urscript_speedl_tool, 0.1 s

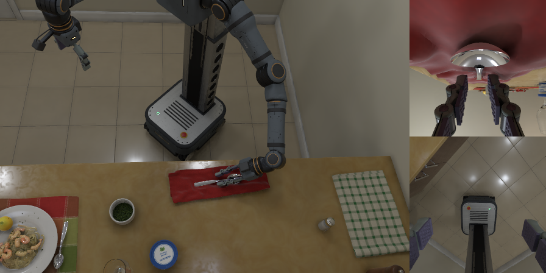R -342 891 718, 0 100 0, -75 0 66, 106. L 172 1265 463, -81 57 -14, 17 1 -99, 26. Camera 1295, 7 89 45, 100 -8 0

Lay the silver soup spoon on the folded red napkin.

speedl(in_tool([0.000, 0.000, 0.000, 0.00, 0.00, 0.00]), a=5) # right
rq_move(0) # right
speedl(in_tool([-0.074, 0.001, -0.050, 0.00, 0.00, 0.00]), a=5) # left
rq_move(192) # left
